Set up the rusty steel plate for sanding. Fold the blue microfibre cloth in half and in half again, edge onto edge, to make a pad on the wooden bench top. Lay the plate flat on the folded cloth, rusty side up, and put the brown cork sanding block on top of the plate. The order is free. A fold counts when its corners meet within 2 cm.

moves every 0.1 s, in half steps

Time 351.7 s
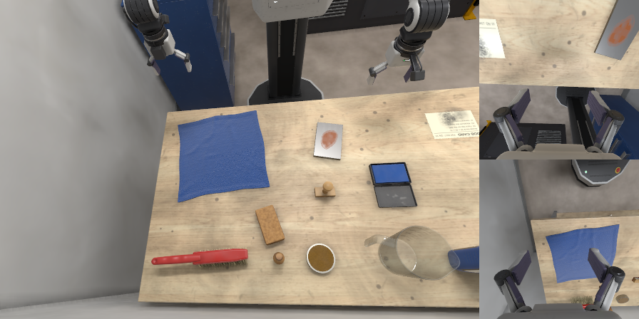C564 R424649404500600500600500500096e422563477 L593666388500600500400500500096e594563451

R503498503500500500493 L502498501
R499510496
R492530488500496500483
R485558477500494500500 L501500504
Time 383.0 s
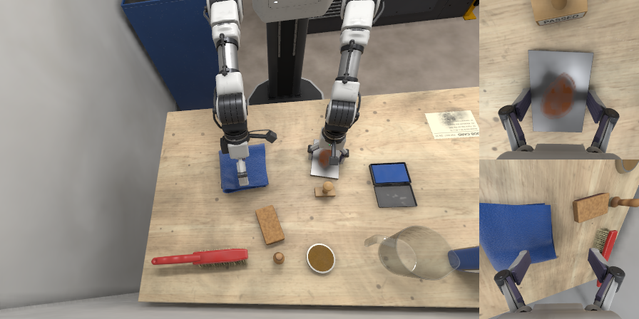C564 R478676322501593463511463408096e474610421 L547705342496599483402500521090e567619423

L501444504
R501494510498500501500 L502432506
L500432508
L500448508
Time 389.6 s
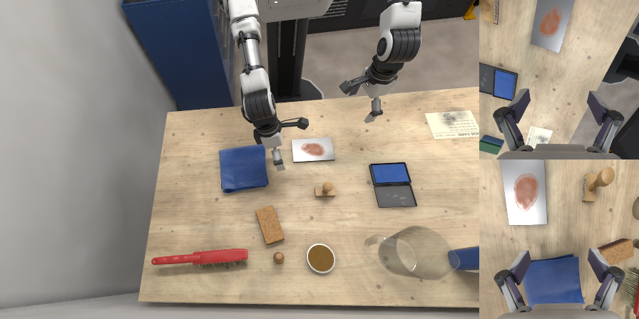C564 R509682338526595483502482402096e485607423 L571667368491600498472499596096e580576440

R599524553521500471500 L588434545504480491500
R592536550519500474500 L588434543504480493500
R584550546516500477500 L585438542504480491500
R569556538514500483500 L578444538504482491500
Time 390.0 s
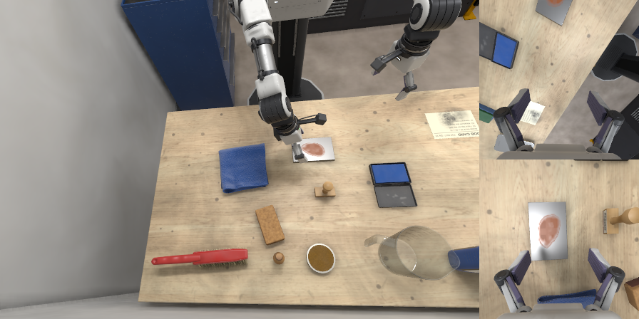C564 R528689347541591495500494400096e492611423 L588654376496600499459499591096e591565449

R552554529509500487500 L566452533504484493500
R533544522506500492500 L549462525503488495500
R519532515502500493500 L533474520503490495500
R509514508 L516486512
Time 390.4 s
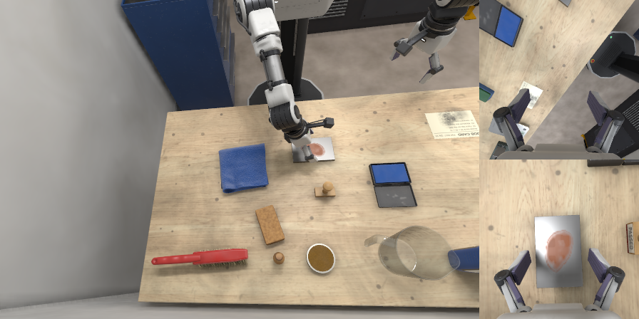C564 R536698351546589499500499400096e495617423 L598647381499600500451500587096e598561455

hold
hold
hold
hold
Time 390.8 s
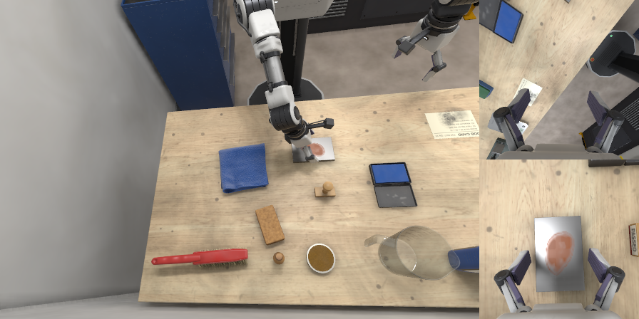C564 R536699351547588499499499400096e495618423 L599646382500600501450499587096e599561455

L499498502
L496500501
R497496503 L496500499
hold
hold
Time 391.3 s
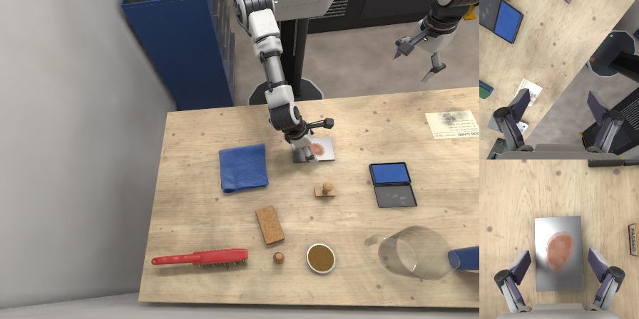C564 R536699351547588499499499400096e495617423 L599646381500600501450499587096e598561454

R497498505
hold
R497502505
R497514503502500499500
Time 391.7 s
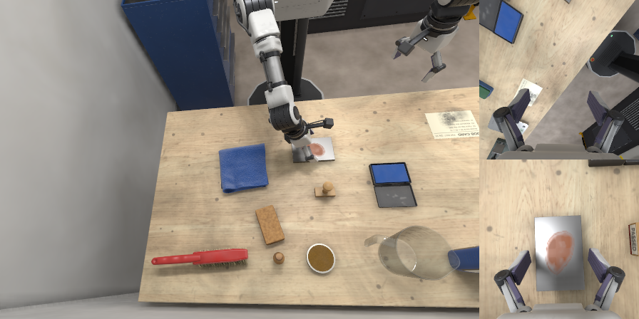C564 R536699351547588499499499400096e495617423 L599646381500600501450499587096e598561454

R497524503502498499500
R497528503
R499520502
R499510504
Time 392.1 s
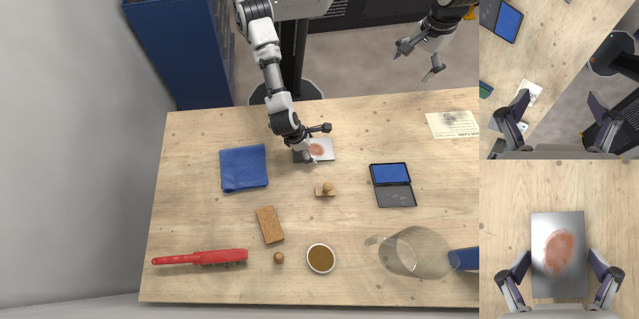C564 R536704351547588500500500400096e494622422 L599646381500600501450499587096e598561454

hold
R497498505
R497498505500500500478
hold
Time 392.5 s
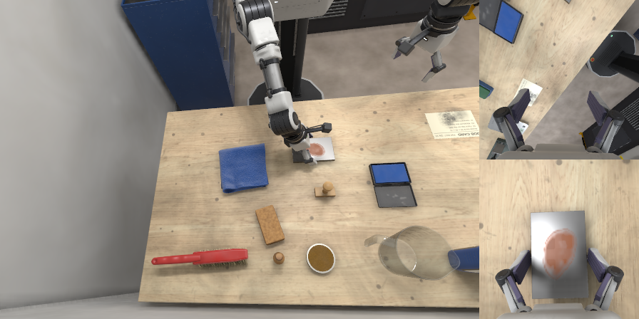C564 R536704351547588500500500400091e494622422 L599646381500600501450499587096e598561455

hold
hold
R499494504
R499478504
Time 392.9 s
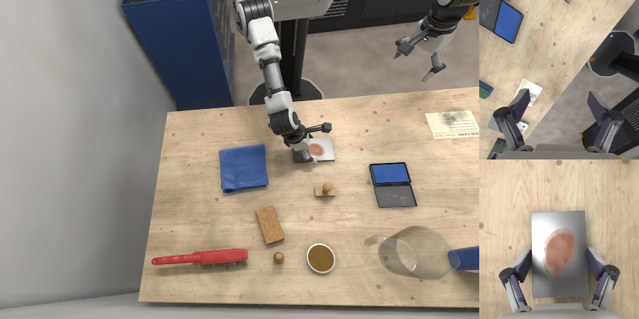C564 R536704351547588500500500400090e494622422 L599646381500600501450499587096e598561454

R499458504
R499438502
R497428505
R495440506
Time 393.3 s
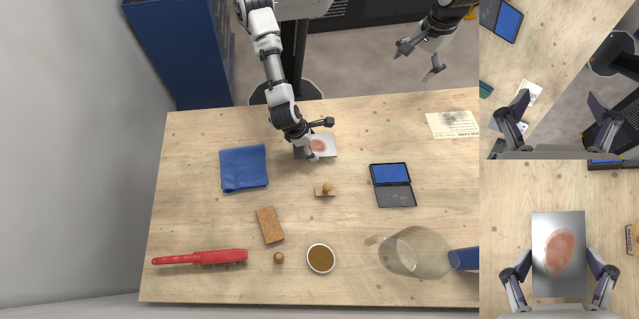C564 R536695351547588500500500400090e495616423 L599646381500600501450499587096e598561455

R497458505
R497478503
hold
hold
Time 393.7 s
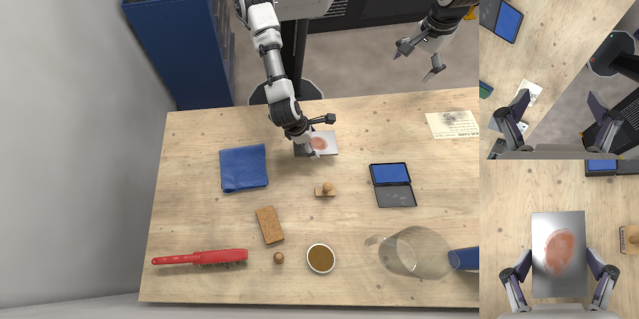C564 R536692351547588501500500400090e495614424 L599647381500600501450499587096e598561455

hold
hold
hold
hold
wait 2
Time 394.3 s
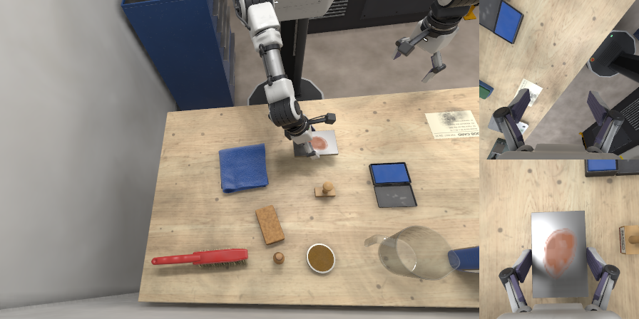C564 R536692351547588500500500400090e495613424 L599646381500600501450499587096e598561455

R498490507
hold
hold
R482490501500510500500
